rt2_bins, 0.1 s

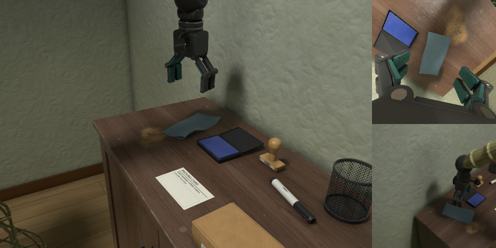R 709 -147 141, 1 1 -100, -35 94 0, 106. Camera 292 -868 440, 43 78 -45, 87 -48 1

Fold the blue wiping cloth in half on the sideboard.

0 125 128 130 128 128 128 15
